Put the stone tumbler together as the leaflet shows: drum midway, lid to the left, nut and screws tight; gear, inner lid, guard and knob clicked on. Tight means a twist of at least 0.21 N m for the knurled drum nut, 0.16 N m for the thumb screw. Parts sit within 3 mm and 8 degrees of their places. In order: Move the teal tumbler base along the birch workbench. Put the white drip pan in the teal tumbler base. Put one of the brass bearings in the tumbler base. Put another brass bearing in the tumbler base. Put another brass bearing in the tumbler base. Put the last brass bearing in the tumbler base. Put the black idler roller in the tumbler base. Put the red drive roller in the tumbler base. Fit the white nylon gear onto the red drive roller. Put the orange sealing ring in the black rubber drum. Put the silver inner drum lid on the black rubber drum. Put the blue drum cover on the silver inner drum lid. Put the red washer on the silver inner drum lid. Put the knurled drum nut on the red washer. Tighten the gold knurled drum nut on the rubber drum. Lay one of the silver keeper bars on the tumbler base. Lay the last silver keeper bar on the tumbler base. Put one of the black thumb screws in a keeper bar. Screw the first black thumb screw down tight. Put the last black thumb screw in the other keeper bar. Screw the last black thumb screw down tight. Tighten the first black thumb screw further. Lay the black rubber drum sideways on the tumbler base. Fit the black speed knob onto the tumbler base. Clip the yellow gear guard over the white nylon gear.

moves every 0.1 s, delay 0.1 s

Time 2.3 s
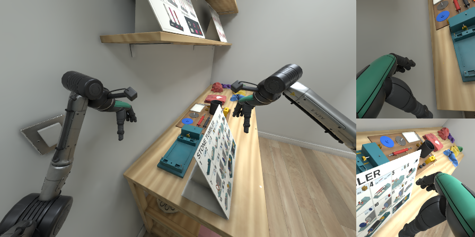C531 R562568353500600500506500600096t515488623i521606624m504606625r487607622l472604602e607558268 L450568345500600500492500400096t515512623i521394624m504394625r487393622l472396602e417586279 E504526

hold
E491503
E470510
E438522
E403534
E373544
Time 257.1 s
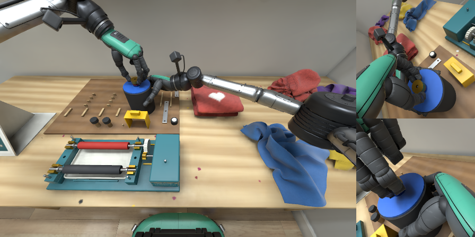C550 R461575342423545455449500586095t515489623i521601625m504599625r488598622l472594607e576547289 L463556342501600500402501518025t515476625i524436626m507434625r490457556l478458551e399523278 E500534

L500501500500461501500t500502500i500497500m500497500
L500499499500447500500t500504500i500494500m500495500r500502504l500501503
L500499499500444500500t500503499i500494500r500501504e476489472
L501498499501445500500t500501500i500496500m499498500r500502507l501502506
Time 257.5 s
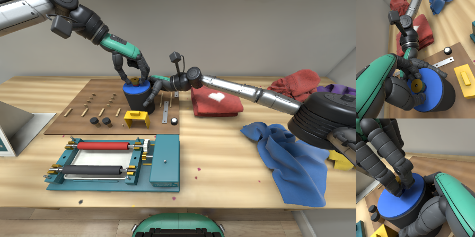C550 R461575342423545455449500586095t515489623i521601625m504599625r488598622l472594607e576547289 L462558342499600499405499470032t515478625i524432625m507430625r490458557l478459551e391521270 E500534

L501498500501447500500l501501503
L501498500501447500500r500500503e500481493
Rt496540500m501478499r500492501 L500499500501446500500i500499500r500500502l500500502
L501498500501444500500r500500502
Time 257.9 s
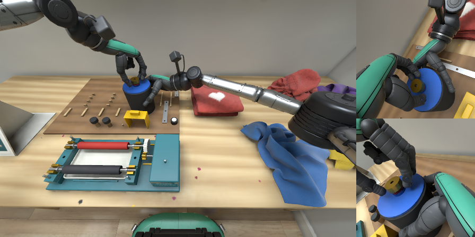C550 R461575342423545455449500586095t515489623i521601625m504599625r488598622l472594607e576547289 L462557342500600499450499413036t515479625i524429625m506428625r490459563l479460556e387515264 E500534

L500499500501442501500e526480520
L500499500500441501500r500500501l500500502
L500499500500440501500e543479528
L501498500500441501500t500497500i500501500m500502500r500500501l501500501
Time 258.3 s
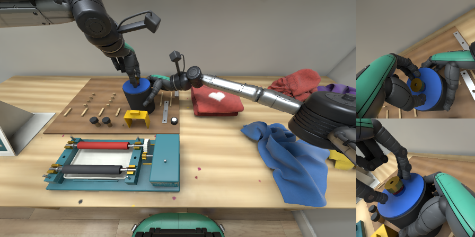C550 R461575342423545455449500586095t515489623i521601625m504599625r488598622l472594607e576547289 L462557342502600499537499407036t515479625i524428625m506428625r490459565l478461559e400505273 E500534

L501498500500450502500t500494499i500504500m500505500
L501499499499464502500
Rt496539500i500472503 L500499499499489501500t500495500i500504500m500505500e511497505
L500499499499514501500i500504500m500500499
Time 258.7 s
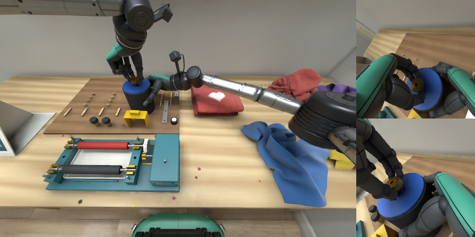C550 R461575342423545455449500586095t515489623i521600626m504599625r488598622l472594607e576547289 L463557342500600500584500446027t515474624i524431625m506431625r490459566l479461559e412503280 E500534

L499499499500537500500t500497501m500499500
L499500499500552500500t500502500i500504500e459509476
L499500499500558500500t500496499i499501500m500503500
L500500499500560500500t500489497i499503499m500506498r500500497l500500498
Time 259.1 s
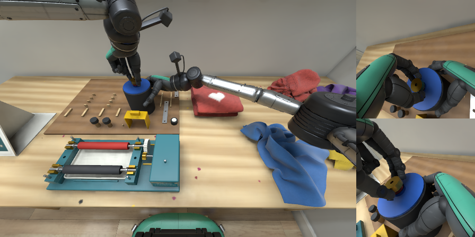C550 R461575342423545455449500586095t515489623i521600626m504599625r488598622l472594607e576547289 L462557342500600499544499410026t516474625i524434625m506431625r490459566l479461559e398506272 E500534

L500500499500559499500t501484495i499505498m500507497e465521474
L500500500500558499500t500486496i499506498r500500497l501500497
L500499500501556499500t500486496m500507498r500500497
L500499500501554499500r500500497l501500498
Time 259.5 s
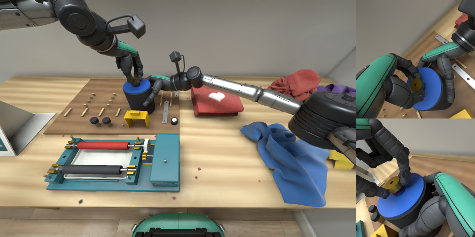C550 R462575342423545455449500586095t515489623i521600626m504599625r488598622l472594607e576547289 L463557342499600499465499406023t516471624i523434625m506433624r490460563l479461557e388514264 E500534

L500499501500553499500r500500497l500500498
L500499501500554499500
L500499501500556499500t499486496r500499497l500500498
Rt497538500m500478499 L501499500500558498500
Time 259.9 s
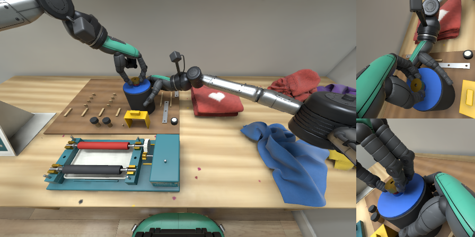C550 R462575342423545455449500586095t515489623i521600626m504599625r488598622l472594607e576547289 L462557342499600500411499455023t517472624i523435625m506433625r490460560l479460554e390521269 E500534

L501499500499555498500m500506498r500499497l500499498
L502498500499545499500
L502498500499527500500t499491498i500503499m500504499r500500499
L502499499500501500500t500499500i500501500m500501500r500500501l500501501
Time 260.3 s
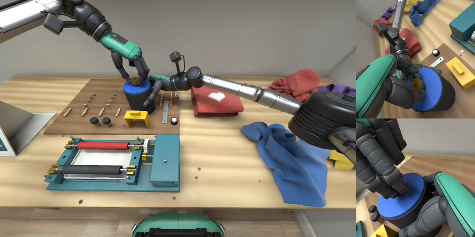C550 R462575342423545455449500586095t515489623i521600626m504599625r488597622l472594607e576547289 L462557342500600500401500516023t517472624i523435625m506433625r490459557l479460552e399524278 E500534

L501499499500477500500t500501500i500499500m500499500e482497485
L500499499500457500500t500501500i500498500m500498500r500500501
L500499499499446500500t500500499i500497500m500497500
L501500499500443500500t501501500i500497500m500497500e473489469
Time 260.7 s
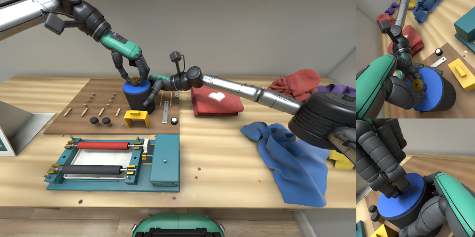C550 R462575342423545455449500586095t515490623i521600626m504599625r488597622l472594607e576547289 L462557342500600500400500494027t516475625i524433625m506432625r490459558l478461553e395523274 E500534

L501499499500444500500t501503500i500497500m500497500
L501499499501445500500
L500500500501445500500t500502500r500500502l501500502
L500499500501445500500t499502500i500499500r500500503l501501502e507483502
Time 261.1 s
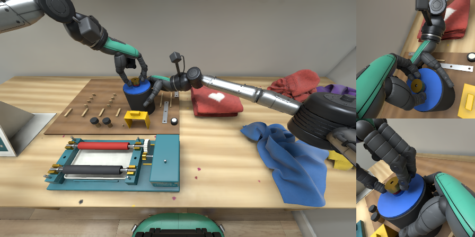C550 R461575343423545455449500586095t515490623i521600626m504599625r488597622l472594607e576547289 L463558342500600499440499420033t517477625i524430625m506429625r491459558l478461553e387517265 E500534

L500499500500443500500i500499500r500500504l501501503
L500499500500442500500t499501500i500499501m500499500r499500504l500500502e526478520
L500498501500440501500t499500500l500500502
L500498500500440502500i500499500r500500502l500500502e542479529
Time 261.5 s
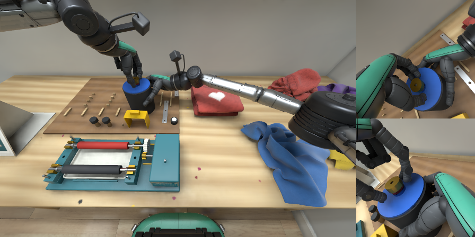C550 R461575342423545455449500586095t515490623i521600626m504599625r488597622l472594607e576547289 L463557342501600499504499400035t516479625i524429625m506428625r490459562l479461556e392511268 E500534

L500499500500440502500t499498500i500502500m500501500r500501503l500500503
Rt498538501i500471503m500477499 L500499500500449502500t500494500i500506500m500505500
L500500499500462502500i500505500e535491517
L500499499500486501500t500495500i500506500m500505500e516485502
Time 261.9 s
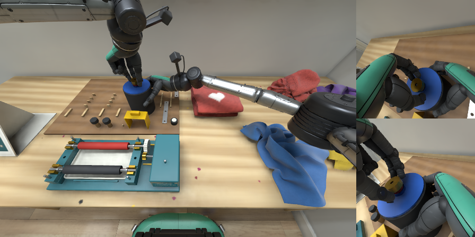C550 R461575342423545455449500586095t515489623i521600626m504599626r488597622l472594607e576547289 L463557342501600500574499433031t515476625i524431626m506429625r490460566l479461559e408506279 E500534

L500498499500511501500t500495500i500501500m500499500
L499498499499535500500t500498500m500499500
L499500499500550500500t500496499i499504499m500503499r500500499l500500499
L499500500500558500500t500491497i499507498m500507498r500500497l501500498
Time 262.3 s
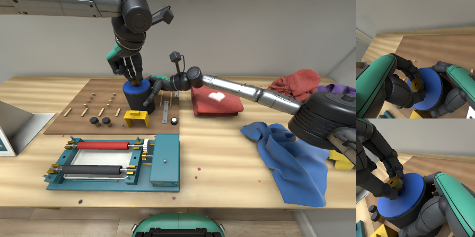C550 R461575342423545455449500586095t515489623i521600626m504599626r488597622l472594607e576547289 L463557342500600499563499422026t516472625i524433626m506430625r490460566l479461560e403504275 E500534

L499500499500560500500t500486496i499509498m500508498l501500497
L499500499500559500500t499486496r500500497e464520473
L499499499501558499500t499486496r500500497l501499497
L499499500500556499500r500500497
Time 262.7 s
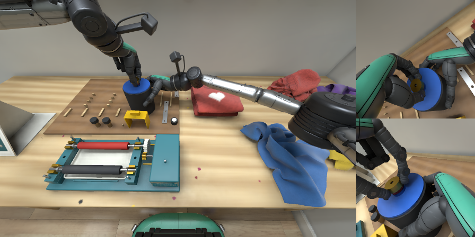C550 R461575342423545455449500586095t515489623i521600626m504599626r488597622l472594607e576547289 L463557342499600499496499400022t516472624i524435625m507433625r490460563l479461557e392510267 E500534

L499499500500554499500r500500497l500500498
L499499501500554499500r500499497l500500498
L499499501500554499500
L500499501500549498500i499506498r500499498l500499498
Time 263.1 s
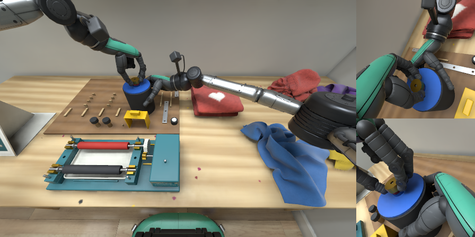C550 R461575342423545455449500586095t515489623i521600626m504599626r488597622l472594607e576547289 L462557342499600499422499438022t516472624i524436625m507433625r490460559l479461554e388519267 E500534

L501499501501530498500
hold
Lr500499498l500499499
hold
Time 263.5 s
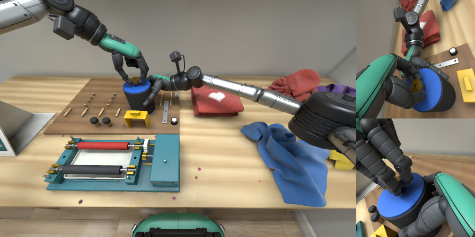C550 R462575343423545455449500586095t515489623i521600626m504599626r488597622l472594607e576547289 L462557342500600500405500468022t516472624i524436625m507434625r490459558l479460552e390521270 E500534

L500499500499501500500
L500499500499517500500t498485496r499498499l500499499
L500499500500539500500
L501499501500547500500e531503528
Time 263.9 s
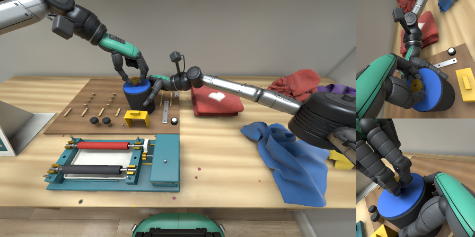C550 R462575342423545455449500586095t515489623i521600626m504599626r488597622l472594607e576547289 L462557342500600500402500483022t516472624i524436625m507433625r490457556l478458551e394523274 E500534

L502499501500540499500t498487496i499505498m499505498
L502499500500516499500t499494498i500502499m500502499
L501499500500491500500t500501500i500499500m501500500
L500499500500467501500m500498500e478496482
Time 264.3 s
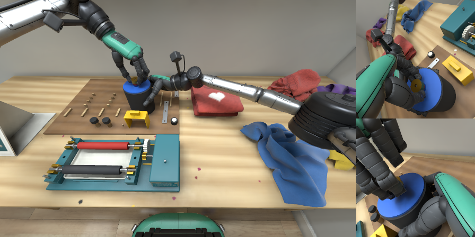C550 R462575342423545455449500586095t515489623i521600626m504599626r488597622l472594607e576547289 L462557342501600500402501522024t516473624i524436625m506433625r490457555l478458551e399523278 E500534

L500499500500451500500t500501500i500498500m500498500
L500500499500445500500t500501500i500498500m500497500
L500500498500444499500t501503500i500496500m500496500e476488471
L501499499500446499500t500504500i500494500r500500503l500500503
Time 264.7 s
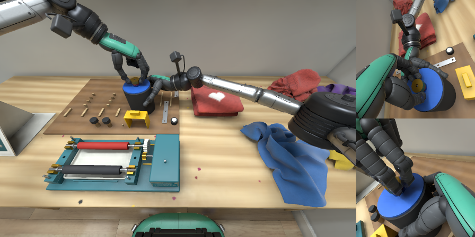C550 R461575342423545455449500586095t515489623i521600626m504599626r488597622l472594607e576547289 L462557342499600499409499458029t516476625i524433625m507431625r490457555l478458550e388520267 E500534

L501499499501447500500t499503500r500502506l500501504
L501499500500447500500t499501500r500503507l501502506
L500499500500445500500r500501504l501501503e511481506
L499499500500443501500r500500502
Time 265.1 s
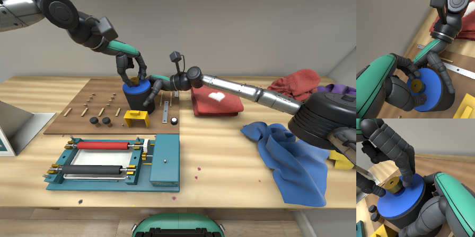C550 R461575342423545455449500586095t515489623i521600626m504599626r488597622l472594607e576547289 L463557342501600499462499408036t516479625i524428625m507428625r490459562l478460556e388514265 E500534

L500499500501442501500r500500502l500500502
L500499500500441501500e537479527
L500499500500440501500r500500502
L500499500500442502500t499496500i500502500m500503500r500501502l501501502e546485528
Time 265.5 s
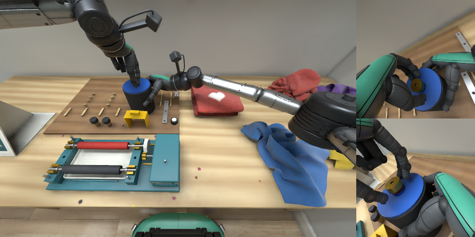C550 R461575342423545455449500586095t515489623i521600626m504599626r488597622l472594607e576547289 L463557342502600499531499405036t516479625i524428625m507428625r490459564l478460558e397508271 E500534

L500500499499452502500t499494500i500504500m500505500
L500499499499468502500e530488512
L500499499499494501500t500495500i500504500m500505500e511487500
L500499499500519501500t500495500i500504500m499500500
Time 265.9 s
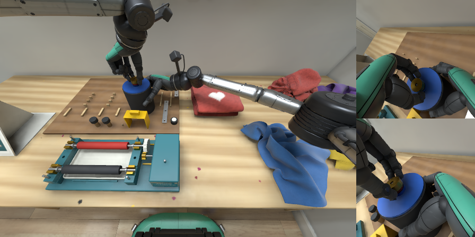C550 R461575342423545455449500586095t515489623i521600626m504598626r488597622l472594607e576547288 L462557342500600500584500445027t515474625i524431625m507431625r490460566l479461560e412501279 E500534

L499500499499540500500t500500499i500504501
L499500499500553500500t500498499i499500500m500502499
L499500499500559500500t500493498i499502499m500506498r500500499l500500499
L499500499500560500500t500486497i499504498m500507498r500500497l500500497
